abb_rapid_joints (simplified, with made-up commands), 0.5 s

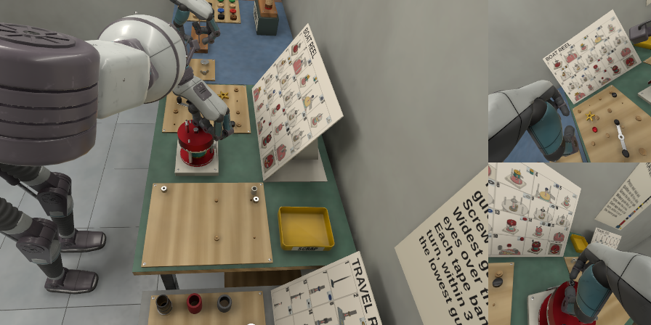R joints 95 20 -114 102 50 -90 132, 644 -10 106, 1 0 -100, 76 -65 1, 7, tips 24 38 133, 26 78 135, 9 54 93. L joints 60 68 -65 121 42 -64 58, 606 304 188, 0 0 -100, -100 0 0, 13, tips 24 -35 134, 26 -81 135, 9 -54 93. Torso joints 559. Base. Camera 643 -603 728, 11 62 -78, 99 -7 8
T_ROB_R: MoveAbsJ [94.7,20.1,-114.4,101.9,50.1,-89.6,132.0], v10, fine, tool0;
T_ROB_R: g_MoveTo 7.4;
T_ROB_R: Set_thumb [24.1,38.3,132.8];
T_ROB_R: Set_index [26.2,78.2,135.0];
T_ROB_R: Set_middle [8.8,54.0,92.6];
T_ROB_L: MoveAbsJ [59.6,68.1,-64.7,121.0,41.6,-64.5,57.9], v10, fine, tool0;
T_ROB_L: g_MoveTo 12.9;
T_ROB_L: Set_thumb [23.8,-34.6,133.5];
T_ROB_L: Set_index [26.0,-81.5,135.4];
T_ROB_L: Set_middle [8.8,-54.3,92.6];
Set_torso [558.8];
Set_base [0.0,0.0,0.0];

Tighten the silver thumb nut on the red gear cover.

T_ROB_R: MoveAbsJ [94.6,20.1,-114.3,101.8,50.2,-89.4,132.0], v10, fine, tool0;
T_ROB_R: g_MoveTo 0.6;
T_ROB_R: Set_thumb [24.7,47.2,130.2];
T_ROB_R: Set_index [27.6,69.5,132.1];
T_ROB_R: Set_middle [8.8,54.4,92.0];
T_ROB_L: MoveAbsJ [59.7,68.1,-64.7,120.9,41.6,-64.5,57.8], v10, fine, tool0;
T_ROB_L: g_MoveTo 13.3;
T_ROB_L: Set_thumb [23.6,-33.9,133.4];
T_ROB_L: Set_index [25.5,-82.0,135.2];
T_ROB_L: Set_middle [8.8,-54.3,91.8];
Set_base [0.0,0.1,0.0];
